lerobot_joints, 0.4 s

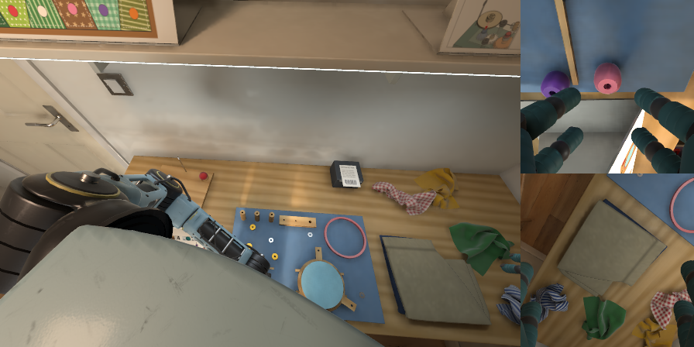R joints 84 94 -86 113 90 -88 -41, 378 -441 412, 0 0 -100, 50 87 1, 112, tips 19 -66 131, 19 66 131, -19 66 131, -19 -66 131. L joints 28 31 -105 106 30 -88 118, 132 148 82, -13 32 -94, -92 -39 -1, 41, tips 19 29 131, 19 -29 131, -19 -28 131, -19 29 131. Torso joints 933. Base. Head 29 57. Camera 113 32 840, 47 26 -84, 48 -88 0
{"right_j1.pos": 84.2, "right_j2.pos": 94.2, "right_j3.pos": -85.9, "right_j4.pos": 113.0, "right_j5.pos": 89.8, "right_j6.pos": -88.0, "right_j7.pos": -41.4, "right_grip.pos": 100, "right_thumb_x.pos": 18.6, "right_thumb_y.pos": -65.9, "right_thumb_z.pos": 131.1, "right_index_x.pos": 18.6, "right_index_y.pos": 65.7, "right_index_z.pos": 131.2, "right_middle_x.pos": -18.6, "right_middle_y.pos": 65.7, "right_middle_z.pos": 131.2, "right_ring_x.pos": -18.6, "right_ring_y.pos": -65.7, "right_ring_z.pos": 131.2, "left_j1.pos": 27.9, "left_j2.pos": 31.2, "left_j3.pos": -105.3, "left_j4.pos": 105.6, "left_j5.pos": 29.8, "left_j6.pos": -87.7, "left_j7.pos": 117.8, "left_grip.pos": 37, "left_thumb_x.pos": 18.8, "left_thumb_y.pos": 28.8, "left_thumb_z.pos": 131.1, "left_index_x.pos": 18.6, "left_index_y.pos": -28.5, "left_index_z.pos": 131.2, "left_middle_x.pos": -18.6, "left_middle_y.pos": -28.4, "left_middle_z.pos": 131.1, "left_ring_x.pos": -18.6, "left_ring_y.pos": 28.9, "left_ring_z.pos": 131.1, "t1.pos": 933.2, "forward.pos": 0.0, "left.pos": 0.0, "turn_left.pos": 0.0, "pan.pos": 28.6, "tilt.pos": 57.3}

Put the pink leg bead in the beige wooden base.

{"right_j1.pos": 84.2, "right_j2.pos": 94.2, "right_j3.pos": -85.9, "right_j4.pos": 113.0, "right_j5.pos": 89.8, "right_j6.pos": -88.0, "right_j7.pos": -41.4, "right_grip.pos": 100, "right_thumb_x.pos": 18.6, "right_thumb_y.pos": -65.8, "right_thumb_z.pos": 131.2, "right_index_x.pos": 18.6, "right_index_y.pos": 65.7, "right_index_z.pos": 131.2, "right_middle_x.pos": -18.6, "right_middle_y.pos": 65.7, "right_middle_z.pos": 131.2, "right_ring_x.pos": -18.6, "right_ring_y.pos": -65.7, "right_ring_z.pos": 131.2, "left_j1.pos": 27.6, "left_j2.pos": 31.4, "left_j3.pos": -105.4, "left_j4.pos": 104.8, "left_j5.pos": 29.5, "left_j6.pos": -86.8, "left_j7.pos": 117.5, "left_grip.pos": 37, "left_thumb_x.pos": 18.8, "left_thumb_y.pos": 29.0, "left_thumb_z.pos": 131.1, "left_index_x.pos": 18.6, "left_index_y.pos": -28.8, "left_index_z.pos": 131.2, "left_middle_x.pos": -18.6, "left_middle_y.pos": -28.6, "left_middle_z.pos": 131.1, "left_ring_x.pos": -18.6, "left_ring_y.pos": 28.7, "left_ring_z.pos": 131.1, "t1.pos": 933.2, "forward.pos": -0.1, "left.pos": 0.0, "turn_left.pos": 0.0, "pan.pos": 28.6, "tilt.pos": 57.2}
